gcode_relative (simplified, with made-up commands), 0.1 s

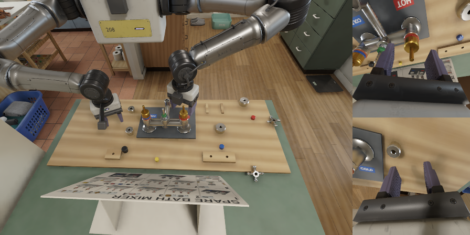R 409 -34 961, 0 0 -100, 40 -92 0, 46. L 386 240 1007, 0 0 -100, 48 88 0, 60. Base. Camera 816 253 1485, -62 -6 -78, -4 100 -5

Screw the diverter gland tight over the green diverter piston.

T1 G91 G1 X-0.5 Y11.3 Z-11.5 A-0.1 B0.2 C-0.7 S45.8
T2 G91 G1 X-0.1 Y0.0 Z4.1 A0.0 B0.0 C4.2 S60.4
